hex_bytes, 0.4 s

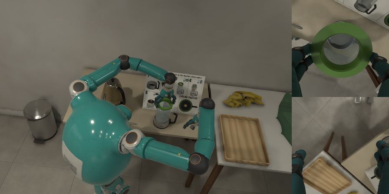R 360 1133 824, 0 100 0, -71 0 71, 126, tips 0 -75 146, 12 74 147, -12 74 147. L 219 1261 1150, 0 100 3, 97 0 26, 101, tips 0 62 146, 12 -57 146, -12 -56 147. Base. Camera 1469, 5 72 69, 100 -7 0

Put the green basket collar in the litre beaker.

8008008008008008000008008008008008008008008008007F47EE85380080080050E800800800800800800800800800800800800
